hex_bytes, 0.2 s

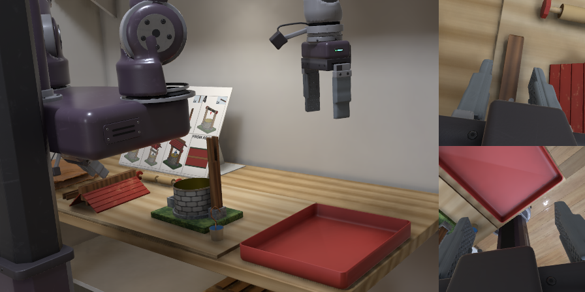R 188 165 1007, 0 100 0, 33 0 -94, 94. L -385 400 1553, 44 74 51, 75 0 -66, 44. Base. Camera 460, -1 22 98, 100 7 0

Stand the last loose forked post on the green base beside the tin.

80080080080080080000079C8108BE80080080088E800800800
